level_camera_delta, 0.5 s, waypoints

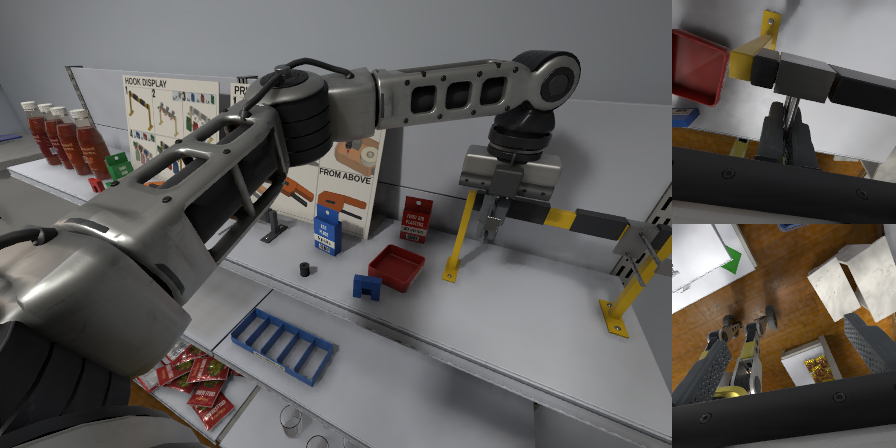R 519 132 -73, 0 100 0, 76 0 -65, 110. L 236 245 375, 0 100 1, 88 0 -47, 4. Base. Head 41 32. Camera 377, 0 53 85, 100 0 0

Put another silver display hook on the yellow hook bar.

R500500500 L500501499500500500518 B500500500
